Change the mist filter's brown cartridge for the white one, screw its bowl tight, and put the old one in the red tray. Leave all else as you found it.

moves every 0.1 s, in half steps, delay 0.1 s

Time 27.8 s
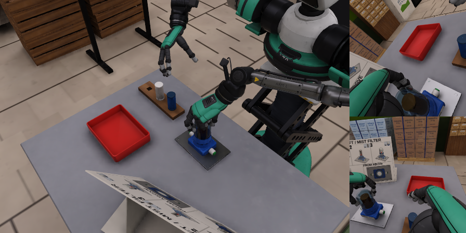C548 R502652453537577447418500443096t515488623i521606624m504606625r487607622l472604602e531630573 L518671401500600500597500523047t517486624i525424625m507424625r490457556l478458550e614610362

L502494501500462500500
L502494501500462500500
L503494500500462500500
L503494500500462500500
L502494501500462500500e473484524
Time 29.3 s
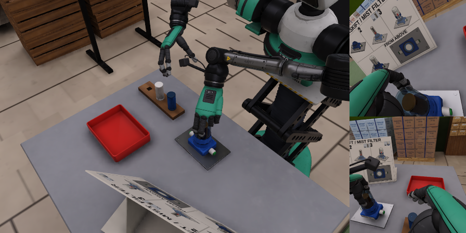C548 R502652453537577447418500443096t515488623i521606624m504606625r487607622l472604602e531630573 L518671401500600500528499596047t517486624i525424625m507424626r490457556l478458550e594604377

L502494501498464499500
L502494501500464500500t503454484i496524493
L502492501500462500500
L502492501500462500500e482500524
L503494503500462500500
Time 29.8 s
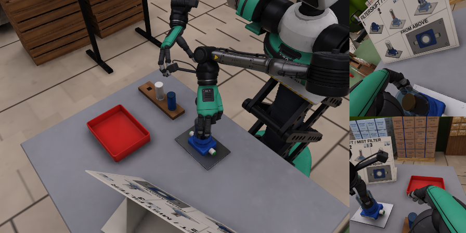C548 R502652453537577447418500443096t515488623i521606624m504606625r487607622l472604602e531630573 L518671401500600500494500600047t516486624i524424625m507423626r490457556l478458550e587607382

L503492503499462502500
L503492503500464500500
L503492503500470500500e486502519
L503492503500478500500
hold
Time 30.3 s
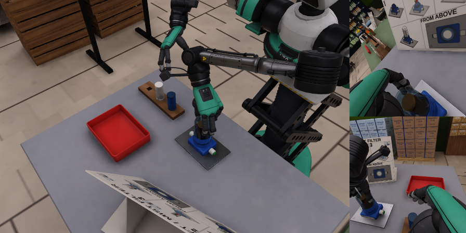C548 R502652453537577447418500443096t515488623i521606624m504606625r487607622l472604602e531630573 L518671401500600500462500593047t516486624i524424625m507423626r490457556l478458550e583608388

hold
Lt502464491i498518496m499518495
Lt501487499i499506499m500506499
Lt500501500i500499500m500499500
L503494503500500500500t500501500i500499500
Lt500501500i500499500m500499500
Lt500502500i500499500m500499500
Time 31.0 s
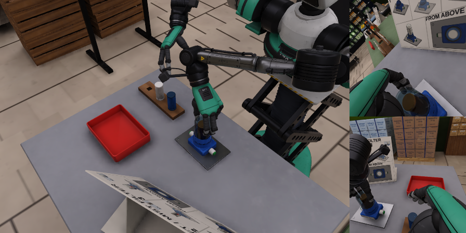C548 R502652453537577447418500443096t515488623i521606624m504606625r487607622l472604602e531629573 L518670401500600500458500591052t516488625i524422626m507421626r490457556l478458550e582608388

Lt500506499i499495500m500495499r500501501l500501501
Lt499508499i499489500m500489499r500501502l501503503
Lt499509499i499486499m500488499r500501505l500501504
Lt499505500i500492500m500493500r500501504l501502504
Li500498500r500501506l500501505
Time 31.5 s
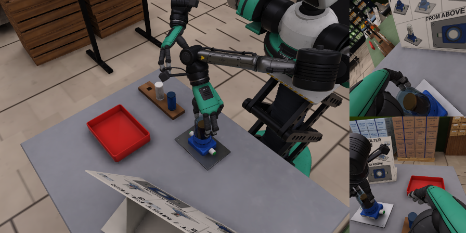C548 R502652453537577447418500443096t515488623i521606624m504606625r487607622l472604602e531630573 L518670401500600500458500591070t516496624i524411626m507411625r490458558l478460553e582608388

Lt500499500r500501505
L500498500500502500500r500501505l500500504
L499502502500516500500i500501500r500500502
L497504500500534500500r500500501e511486491
L498502499500560500500t500500501
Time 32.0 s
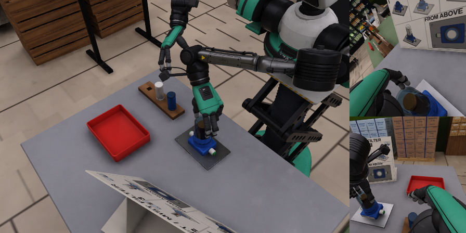C548 R502652453537577447418500443096t515488623i521606624m504606625r487607622l472604602e531630573 L518670402500600500462500592073t515497624i524409626m507409625r490460565l478461559e583608388

L501498498500582500500r500500501
L503498500500594500500e555478447
L503498500500596500500
L502498501502596501500
L502498501502596501500e571502440
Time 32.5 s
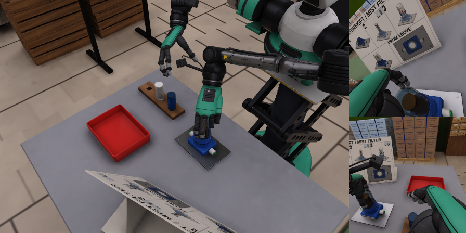C548 R502652453537576447418500443096t515488623i521606624m504606625r487607622l472604602e531629573 L518671401501600500533500594073t515497625i524409626m507409625r490460566l478461560e594603377

L503498500502596501500
L501498498502598501500e570520447
L498496499502598501500
L500500500502596501500
L500500500502592501500e541536469
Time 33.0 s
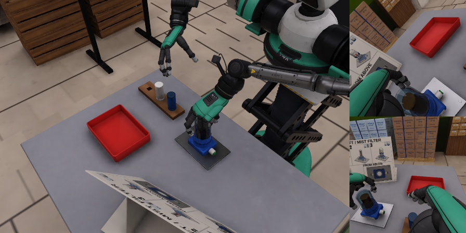C548 R502652453537577447418500443096t515488623i521606624m504606625r487607622l472604602e531630573 L518671401501600499594499533073t515497625i524409626m507409625r490460566l478461560e612607364

L500500497502588501500
L497498497503586500500
L498500499503586500500e489568488
L498500499503590500500
L501502498501594498500
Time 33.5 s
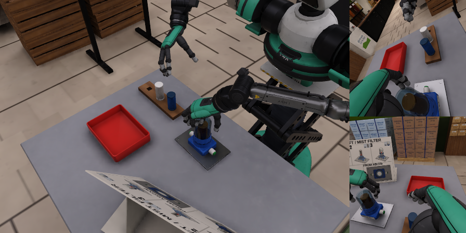C548 R502652453537577447418500443096t515488623i521606624m504606625r487607622l472604602e531630573 L518671401500600499588499453073t515497625i524409626m507409625r490460566l478461560e616619358

L500502500501598498500
L499500502501598498500
L497498503503582500500e436514537
L499498504501558498500
L500498503500534500500
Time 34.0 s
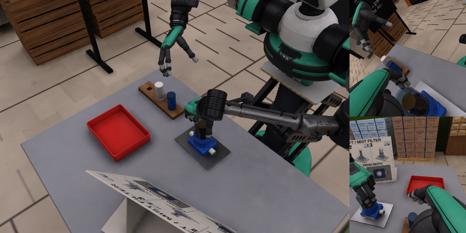C548 R502652453537577447418500443096t515488623i521606624m504606625r487607622l472604602e531630573 L517671401500600500524500403073t515497625i524409626m507409625r490460566l478461560e602629364

hold
hold
hold
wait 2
Lt500499500i500503500m500503500
Lt500497500i500504500m500505500
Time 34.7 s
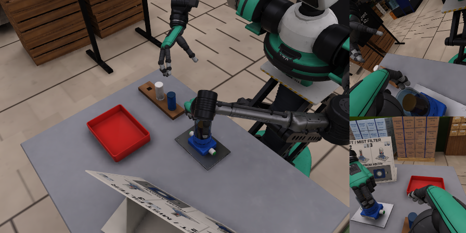C548 R502652453537577447418500443096t515488623i521606624m504606625r487607622l472604602e531630573 L517671401500600500509500400073t515497625i524409626m507409625r490460566l478461560e598629366

Li500504500
Lt500497500i500504500m500505500
Lt500497500i500504500m500505500
Lt500497500i500504500m500505500
Lt500497500i500505500m500505500
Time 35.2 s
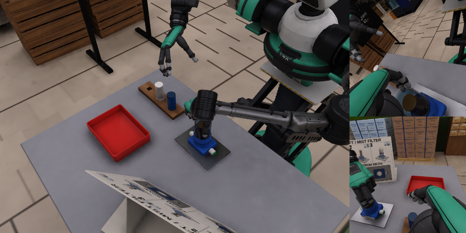C548 R502652453537577447418500443096t515488623i521606624m504606625r487607622l472604602e531630573 L517671401500600500509500400062t515493625i523416626m507417625r490460566l478461560e598629366

Lt500497500i500505500m500505500
Lt500497500i500505500m500505500
Lt500496500i500505500m500505500
Li500505500m500501500
Lt500492499m500505498r500500499
Lt501474496i499512498m499513496r500500497l500500498
Lt503459489i498520495m499520493l501500497
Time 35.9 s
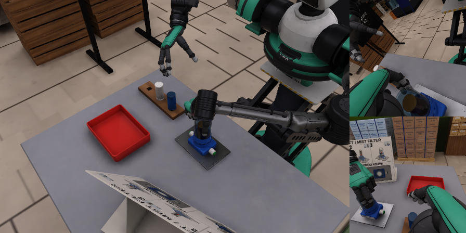C548 R502652453537577447418500443096t515488623i521606624m504606625r487607622l472604602e531630573 L517671401500600500509500400051t515489625i524423626m507423625r490460566l478461560e598629366

Lt504456486i498522494m499522492r500500497
Lt504454485i498525494m499524492r500500497l501499497
Lr500500497
L502498501m500524492r500500497l500500498
Lr500500497l500500498
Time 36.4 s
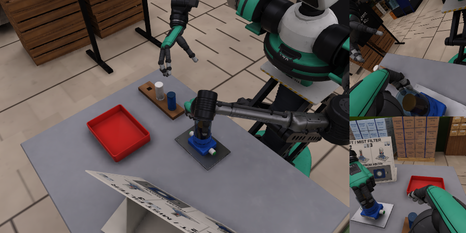C548 R502652453537577447418500443096t515488623i521606624m504606625r487607622l472604602e531630573 L517671401500600500509500400048t515487625i525424626m505424625r490460561l479460555e598629366

hold
L500500500500492500500r500499497l500499498
L500500500500482500500
L502498501500472500500
L503498500500466500500i496524493r499499499l500499499
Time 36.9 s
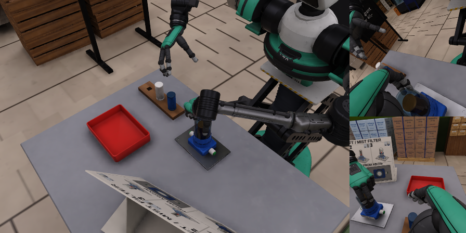C548 R502652453537577447418500443096t515488623i521606624m504606625r487607622l472604602e531630573 L517671401500600500518500402048t515487625i525424626m506424625r490459557l479459552e599629365

L502498501500464500500e531490482
L500498500500462500500
L500498500500462500500t507454484r500499499l500499499
L500498500500462500500
L500498500500462500500
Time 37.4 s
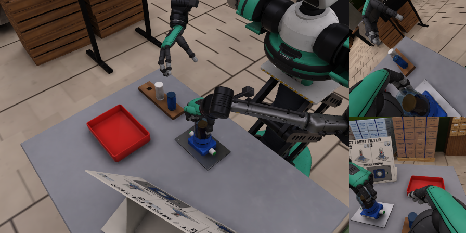C548 R502652453537577447418500443096t515488623i521606624m504606625r487607622l472604602e531629573 L517671401500600500550500413048t514487625i524424625m506424625r490458556l478458551e607628361

L500496500502462501500e526482488
L503496500500462500500
L503496500499462502500
L503498500499462502500
L503498500500464500500
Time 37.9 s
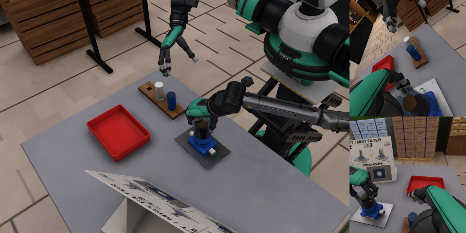C548 R502652453537576447418500443096t515488623i521606624m504606625r487607622l472604602e531630573 L517671401500600500577500436048t515487624i525424625m506424625r490458556l478458551e613624358

L502496501500464500500
L502496501500462500500e510472501
L502496501500462500500
L503496500500462500500
L503496500500462500500
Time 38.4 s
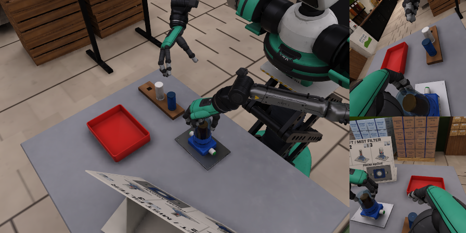C548 R502652453537577447418500443096t515488623i521606624m504606625r487607622l472604602e531630573 L517671401500600500594500465048t515487624i525424625m506424625r490458556l478458551e617618358

L502496501500462500500
L502496501498462499500e495472509
L503496500498462499500
L502496501498462499500
L500496500500462500500
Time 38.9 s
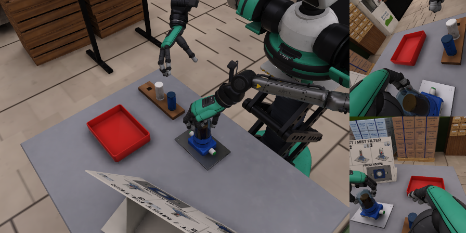C548 R502652453537577447418500443096t515488623i521606624m504606625r487607622l472604602e531629573 L517671401500600500600500499048t515487624i525424625m506424625r490458556l478458551e617612360

L502496501499462502500
L502496501497462500500
L502496501498462499500e480480517
L502496501498462499500
L503496500500462500500
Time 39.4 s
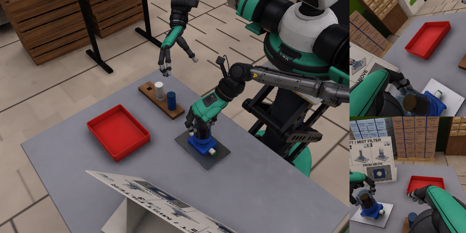C548 R502652453537577447418500443096t515488623i521606624m504606625r487607622l472604602e531630573 L518671401500600500594500534048t516487624i525424625m506424625r490458556l478458551e613609362

L503496500500462500500i496526493r500499500
L503498503498462499500
L503496503498462499500e472484523
L503496503500462500500
L503496503500462500500
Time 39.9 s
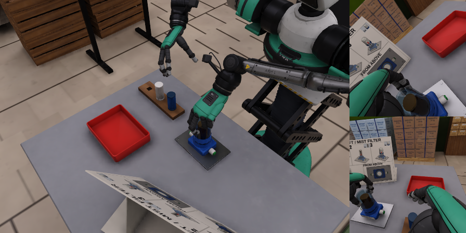C548 R502652453537577447418500443096t515488623i521606624m504606625r487607622l472604602e531630573 L518670400500600500577500564048t516487624i523423626m506424625r490457556l478458551e606606367

L503496503500462497500
L503496503500462497500
L503496503500462500500e472492526
L502496501500462500500
L502496501498462499500
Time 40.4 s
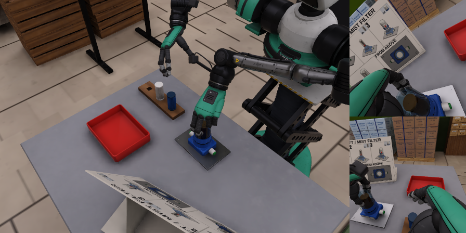C548 R502652453537577447418500443096t515488623i521606624m504606625r487607622l472604602e531630573 L518670401499600500550500586048t516487624i523423626m506424625r490457556l478458551e599604372

L502494504500462497500
L502494504501462498500
L503494503500462500500
L503494503500462500500e478498526
L502494504500462500500t503455485m500523492
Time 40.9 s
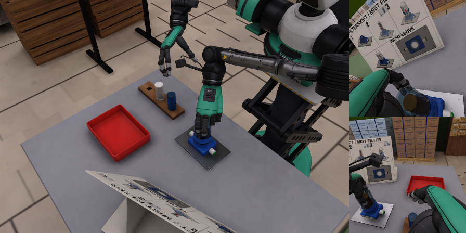C548 R502652453537577447418500443096t515488623i521606624m504606625r487607622l472604602e531630573 L518670401500600500517500598048t517487624i523423626m506424625r490457556l478458551e592605378

L502494504500462500500
L500494503500464500500
L502494504501464498500
L503494503501462498500
L500494503500462500500
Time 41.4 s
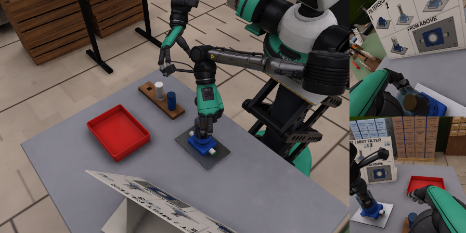C548 R502652453537577447418500443096t515488623i521606624m504606625r487607622l472604602e530630573 L518670401500600500483500599048t515487624i523423626m506424625r490457556l478458551e587607384

L500494503500464500500e484504521
L502494504500472500500
L502494504500480500500e494492516
L500494503502488501500
hold
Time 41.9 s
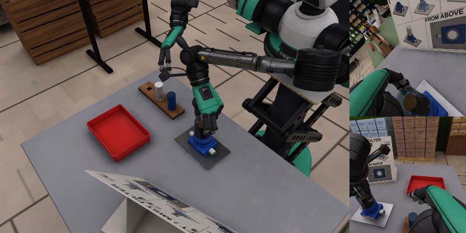C548 R502652453537577447418500443096t515488623i521606624m504606625r487607622l472604602e531629573 L518670401501600500458501591048t515486624i523423626m506424626r490457556l478458551e582608388

hold
hold
L500492503
L500490503
L500488503
L499488502
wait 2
Lt502476496i498514498m500512497
Lt499500500i500501500m500501500
Lt500501500i500499500m500499500
